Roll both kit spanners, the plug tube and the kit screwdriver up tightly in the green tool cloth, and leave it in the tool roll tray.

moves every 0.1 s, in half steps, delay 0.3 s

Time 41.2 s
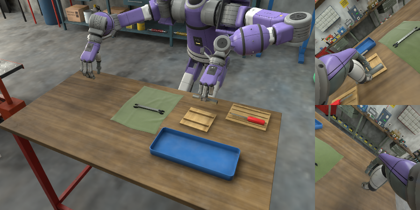C537 R425628487500600500458500409030t515524624i521570625m504569625r488570622e434603581 L540644457497600492550509586011t515467624i524440625m506440625r490458556e624578474

L391500518496496502500
L394502520496496502500
L392502520495498504500e381504499
L397506519495498504500e388508511
L414516516495496504500e405516515
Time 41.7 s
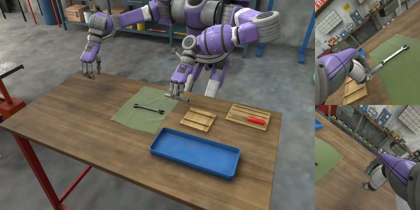C537 R425628487500600500458500409030t515524624i521570625m504569625r488570622e434603581 L510644462495599488546513588011t515467624i524440625m506440625r490458556e589576466

L432530513
L463536505
L491540499
L501538498
L503530499
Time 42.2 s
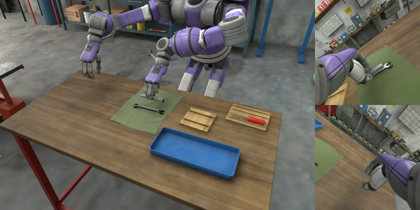C537 R425628487500600500458500409030t515524624i521570625m504569625r488570622e434603581 L487649467493599485543517589011t515466624i524440625m506440625r490458556e567580469

L503518499
hold
hold
hold
Lt500494498i499503499m500503499
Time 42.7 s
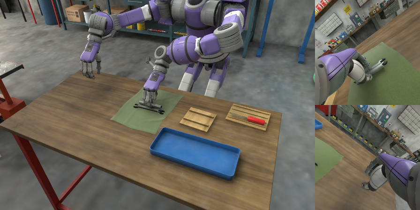C537 R425628487500600500458500409030t515524624i521570625m504569625r488570622e434603581 L487656467492599485543517589011t515466624i524440625m506440625r490458556e566585469

Lt500499500i500501500m500501500
Lt500501500i500499500m500499500
Lt500501500i500498500m500498500
Lt500502500i500497500m500497500
Lt500503500i500497500m500497500
Lt500508500i500492500m500491500r500501504
Lt500509500i500491500m500491500r500502506
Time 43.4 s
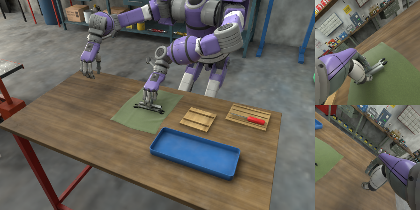C537 R425628487500600500458500409030t515524624i521570625m504569625r488570622e434603581 L487656467492599485543517589015t515468624i524438625m506439625r490458556e566585469

Lr500502507
Lr500501506
hold
hold
Lr500500501
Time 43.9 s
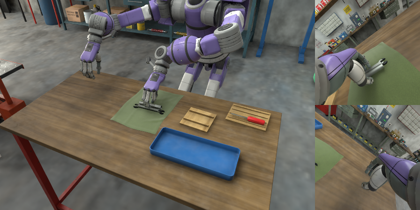C537 R425628487500600500458500409030t515524624i521570625m504569625r488570622e434603581 L487656467492599485543517589034t515477624i524429625m506429625r490460562e566585469

hold
L500488500
L500464500e502476501
L513448494e518462498
L540446486501500498500e549458491
L567460477504502498500e578470486
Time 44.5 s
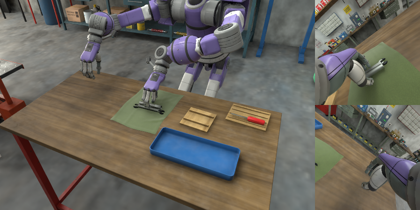C537 R425628487500600500458500409030t515524624i521570625m504569625r488570622e434603581 L487654467492599485543517589035t514479624i524428625m506428625r490460566e567583469

L587482468504502498500e597484486
L597496465504502498500e606494490
L598498463504502498500e613496502
L597498465504502498500e609500508
L594494465505502496500e611500517
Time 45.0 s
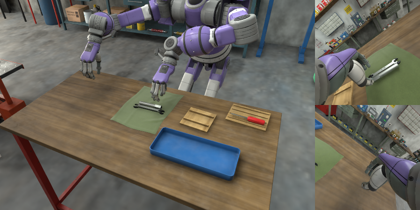C537 R425628487500600500458500409030t515524624i521570625m504569625r488570622e434603581 L503645461493599486544515588036t514479624i524428625m506428625r490460566e588576466

L597492465e614500526
L595496466504500498500e607508533
L595496466504502498500e606514542
L595496466505502496500e602516549
L597498465505502496500e591522554
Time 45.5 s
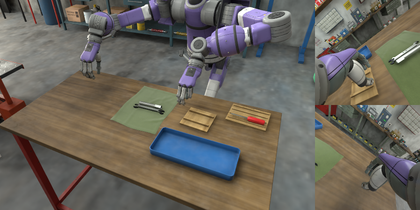C537 R425628487500600500458500409030t515524624i521570625m504569625r488570622e434603581 L527644452495599490546512588036t514479624i524428625m506428625r490460566e613576469

L595498464504500498500e583526559
L597500465504500498500e578532560
L598498466504502498500
L598496466504502498500
L599496464505502496500
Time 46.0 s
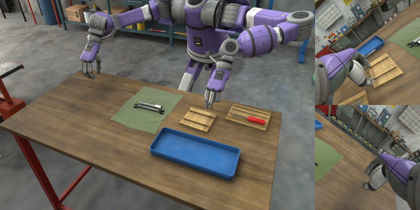C537 R425628487500600500458500409030t515524624i521570625m504569625r488570622e434603581 L556643442497600494548507588036t514479624i524428625m506428625r490460566e644584487

L594496465
L595494464504502498500
L584494469504502498500
L566498476502502497500
L544502483
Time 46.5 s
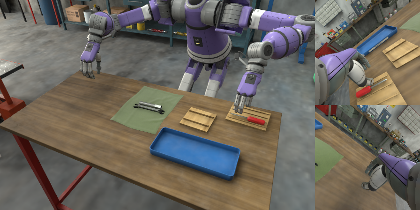C537 R425628487500600500458500409030t515524624i521570625m504569625r488570622e434603581 L580642433498600497549503587036t514479624i524428625m506428625r490460566e654590499

L519500493501500498500
hold
hold
hold
L495522508
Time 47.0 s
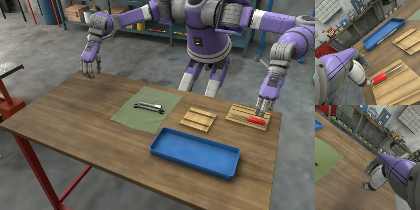C537 R425628487500600500458500409030t515524624i521570625m504569625r488570622e434603581 L595641428500600500550500586036t514479624i524428625m506428625r490460566e658592505

L492542516500502500500
L494548517
L496546514
L497538508
L498532503
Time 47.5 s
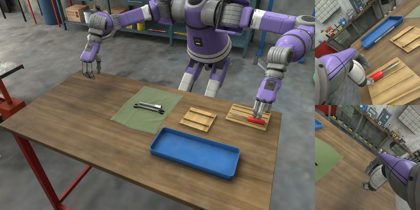C537 R425628487500600500458500409030t515524624i521570625m504569625r488570622e434603581 L594647430500600500551500586036t514479624i524428625m506428625r490460566e658593505

L500520500
hold
hold
hold
Lt501495500i500505500m500505500
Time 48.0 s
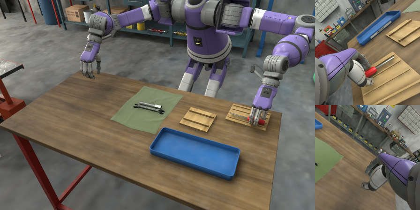C537 R425628487500600500458500409030t515524624i521570625m504569625r488570622e434603581 L594655432500600500551500586036t514479624i524428625m506428625r490460566e658593505

hold
L499498497t500495500i500505500m500505500
Lt500496500i500505500m500505500
L500500500t500496500i500505500m500505500
Lt500496500i500505500m500505500
Lt500496500i500505500m500506500
Lt500499499i500501499m500501499
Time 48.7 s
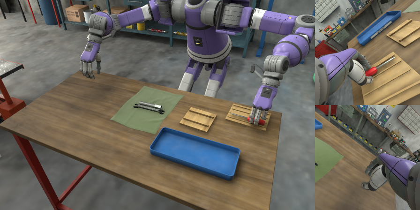C537 R425628487500600500458500409030t515524624i521570625m504569625r488570622e434603581 L594655431500600500551500586023t515473624i524434625m506434626r490460566e658592505

Lt500493498i499502499m500503498r500500499
Lt501488496i499504498m500504497r500500497
Lt501487497i499505499m500505498
Lt501488497i499506499m500506498r500500497
Lr500500497
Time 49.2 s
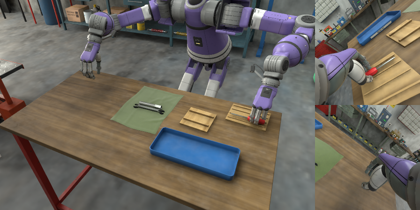C537 R425628487500600500458500409030t515524624i521570625m504569625r488570622e434603581 L594655431500600500551500586017t515470624i523438625m506438625r490460565e658592505

Li499506498
Lr500500497
hold
Lr500499497
L498488499
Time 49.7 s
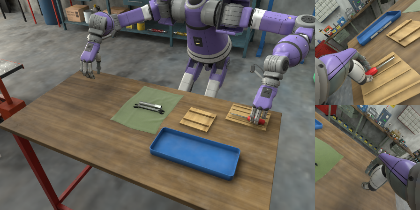C537 R425628487500600500458500409030t515524624i521570625m504569625r488570622e434603581 L594655431500600500551500586016t515469624i523438625m506438625r490460560e658592505

L499468497
L490452501r500499499
L472446506501500498500
L446456510
L419478514504498498500r500499499
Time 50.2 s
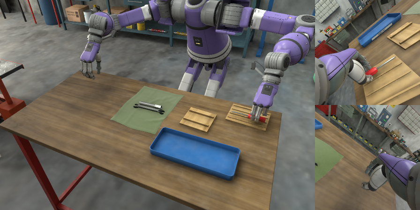C537 R425628487500600500458500409030t515524624i521570625m504569625r488570622e434603581 L593650431500600500551500586016t515469624i523438625m506438625r490459557e658592505

L404494519507498497500
L400502521507498497500
Re500498500 L400506521504498498500e439466432
L399504523504498498500
L399500523504498498500
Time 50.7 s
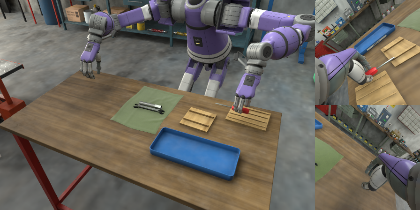C537 R425628487500600500458500409030t515524624i521570625m504569625r488570622e434603581 L574643435502600503550496587016t515469624i523438625m506438625r490457556e652588495

L399502523506498499500
L400498521506498499500e408472447
L398498525504498498500e400472452
L399498523504498498500e399476461
L402502520506498499500
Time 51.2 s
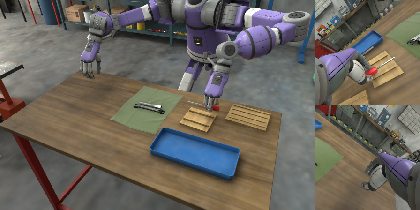C537 R425628487500600500458500409030t515524624i521570625m504569625r488570622e434603581 L544644442505600509548490587016t515469624i523438625m506439625r490457556e626578475

L404502516504498498500
L400502519504498498500
L395500523506498499500e389492490
L399500523504498498500
L399498523504498498500
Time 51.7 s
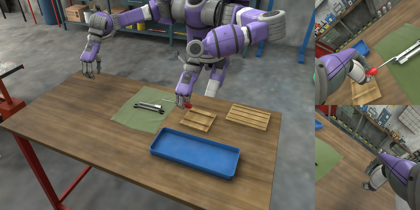C537 R425628487500600500458500409030t515524624i521570625m504569625r488570622e434603581 L516644448507599513546485588016t515469624i523438625m506439625r490457556e598574467

L402500522504498498500
L412512519503498499500e411510516
L433530516503498499500
L459540509
L483542504
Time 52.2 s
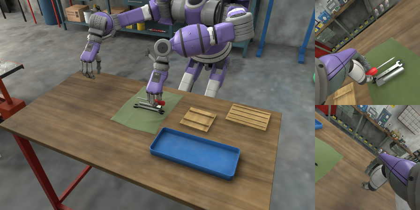C537 R425628487500600500458500409030t515524624i521570625m504569625r488570622e434603581 L492644454509598517543480588016t515469624i523438625m506439625r490457556e575575468

L497536501
L501532498
L501522498
L500512500
hold
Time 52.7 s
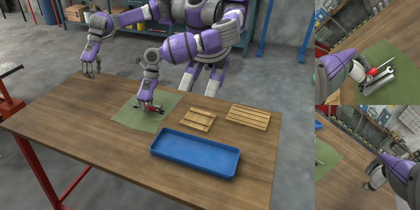C537 R425628487500600500458500409030t515524624i521570625m504569625r488570622e434602581 L484655456509598519543479588016t515469624i523438625m506439625r490457556e563581470

hold
L500498500
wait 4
Rm500501500 Lt500494499i500502500m500503499
Lt501500500i500501500m500501500
Lt500501500i500499500m500499500
Lt500501500i500498500m500498500
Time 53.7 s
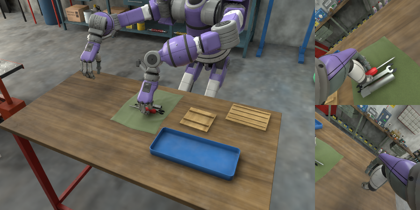C537 R425628487500600500458500409030t515524624i521570625m504569625r488570622e434602581 L484657456509598518543479588016t515469624i523438625m506439625r490457556e563582470

Lt500502500i500497500m500497500
Lt500503500i500497500m500497500
Lt500506500i500494500m500493500r500501504
Lr500502506
Li500496500r500502507
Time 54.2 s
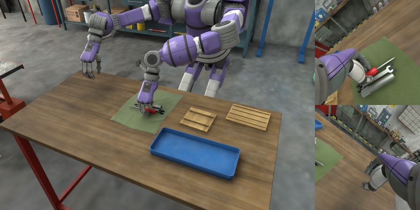C537 R425628487500600500458500409030t515524624i521570625m504570625r488570622e434602581 L484656456509598518543479588021t515472624i523435625m507436626r490457556e563582470

Lr500501505
Lr500500504
hold
hold
Lr500500501
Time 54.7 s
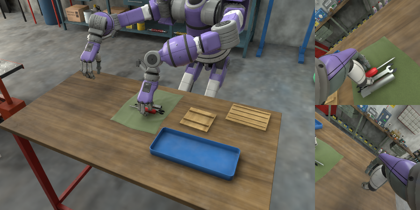C537 R425628487500600500458500409030t515524624i521570625m504570625r488570622e434602581 L484656456509598518543479588033t515477624i523429625m507429626r490460564e563582470

R505504492 L500492500
R514512478500498500500 L500478500
R526520460500496500500 L503466495e504474500
R535528442500494500500 L503458488
R542534432500494500500 L506462473496504502500
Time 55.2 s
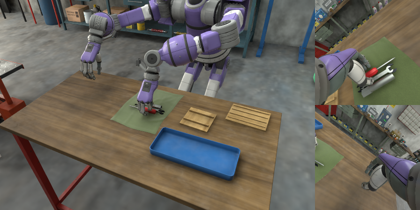C537 R426629486500600500458500409030t515524624i521570625m504570625r488570622e434603581 L484655456509598518543479588033t515477624i523429625m507429626r490460566e563582470

R545538427500494500500 L510478452491512506500
R547540428499494502500 L514494435487516508500
R549538424499494502500 L515504429485516509500
R546538425499494502500 L514506430486516507500
R544536424497492501500 L513508432487514508500
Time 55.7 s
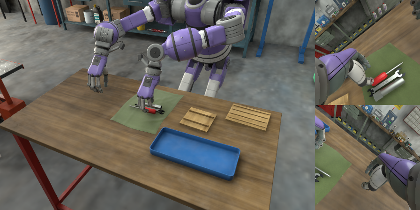C537 R437638469501600501463501407031t515524624i521570625m504570625r488570622e440606566 L486647448507599513548485586033t515477624i523429625m507429626r490460566e567577469

R540534435498494499500 L511506443490512508500
R531526451500496500500 L510504459492510505500
R520518470 L507502474495506504500e508498498
R508508488 Le503496499
L499498497
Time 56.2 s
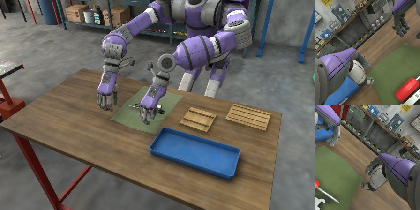C537 R449648449500600501469501405031t515524624i521570625m504570625r488570622e453608546 L489648429501600501561498579033t515477624i523429625m507429626r490460566e575582467

hold
hold
hold
hold
L499502502
hold
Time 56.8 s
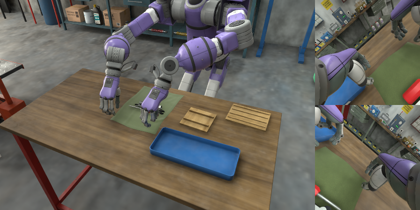C537 R450649447500600501469501405031t515524624i521570625m504570625r488570622e454608545 L489648427500600500562500579033t515477624i523429625m507429626r490460566e575581467

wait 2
Lt500501500i500498500
Lt499508502i500490502m500494501r500501505
Lt499520502i499481502m499483502r499500524
Lt500528499i498472499m498474501r498473550
Lt501526497i498476497m498473499r498445549
Lm498481498r498437526
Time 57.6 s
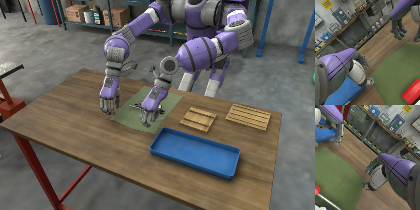C537 R450649447500600501469501405031t515524624i521570625m504570625r488570622e454608545 L489649427500600500562500579051t514487626i523418628m506422627r490462575e575582467

hold
Lr500482498
hold
hold
hold
